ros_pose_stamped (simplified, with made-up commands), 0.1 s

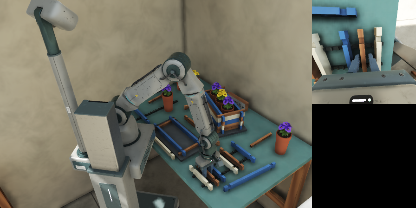R 0 -422 812, 0 0 -100, -72 70 0, 25. Base. Camera -936 -495 1913, 77 24 -59, 24 -97 -9
pose: {position: {x: 0.0004, y: -0.4224, z: 0.8118}, orientation: {x: -0.390, y: 0.921, z: 0.002, w: 0.001}}
gripper: {position: 0.0250}
base: {forward: 0.0000, left: 0.0000, turn_left: 0.000}

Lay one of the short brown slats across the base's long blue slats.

pose: {position: {x: 0.0003, y: -0.4225, z: 0.8119}, orientation: {x: -0.394, y: 0.919, z: 0.002, w: 0.001}}
gripper: {position: 0.0130}
base: {forward: 0.0002, left: 0.0000, turn_left: 0.000}
